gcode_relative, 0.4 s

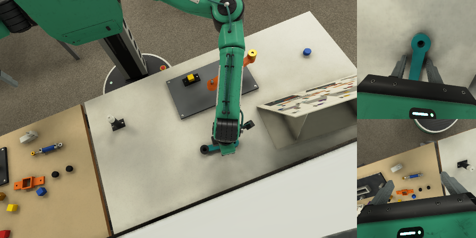R 399 -291 320, 0 0 -100, 0 100 0, 110. L 717 408 14, 0 0 -100, 100 -3 0, 45. Camera 899 310 891, -36 -5 -93, 23 96 -14

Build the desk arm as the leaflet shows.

T2 G91 G1 X0.1 Y-0.5 Z-0.1 A0.0 B0.0 C0.0 S0.0
